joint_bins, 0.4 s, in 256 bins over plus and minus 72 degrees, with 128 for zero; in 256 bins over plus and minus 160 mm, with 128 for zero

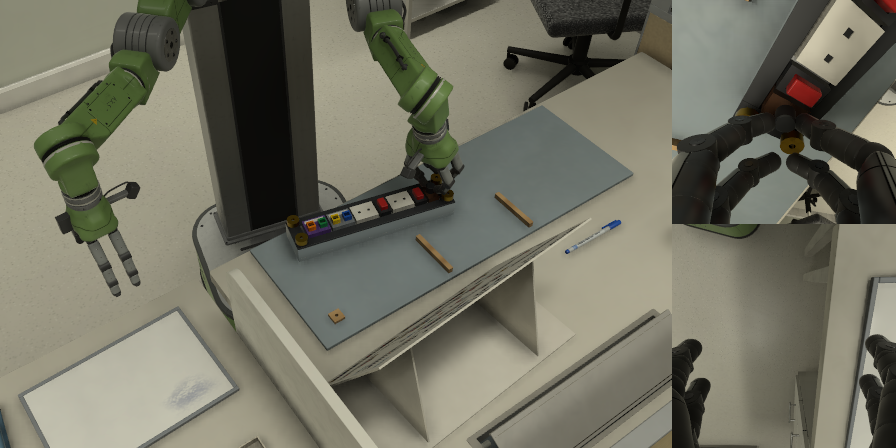R joints 35 -28 95 31 138 122 88, 408 -428 92, 0 0 -100, 97 25 0, 126, tips 18 -74 147, 18 74 147, -18 74 147, -18 -74 147. L joints -8 -27 86 39 40 -138 87, 441 202 79, -13 23 -96, -86 -51 -1, 14, tips 18 15 147, 18 -14 146, -18 -10 145, -18 10 145. Torso joints 678. Base. Camera 1370 -361 1129, -63 24 -74, 37 93 -2

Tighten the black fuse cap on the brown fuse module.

128 128 128 128 128 128 128 255 128 128 128 128 128 128 128 128 128 128 128 128 126 118 112 165 112 145 37 0 128 129 128 128 127 129 128 129 127 128 127 127 128 128 128 128
